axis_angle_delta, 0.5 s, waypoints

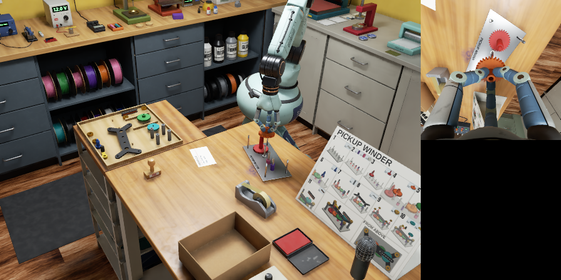R 57 -501 947, 4 -9 -100, 75 66 -3, 10, tips 0 -12 146, 10 6 146, -13 8 146. Base. Camera 502 -1824 1824, -38 73 -56, 88 47 1

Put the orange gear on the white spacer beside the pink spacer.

position: 0.2 -0.6 -2.0; rotation: 0.93 0.35 -0.12 6.2; gripper: 0.0; thumb: -0.1 1.3 -0.7; index: -2.0 -0.8 -1.2; middle: 2.0 -1.2 -1.3
base: 0.0 0.0 0.0
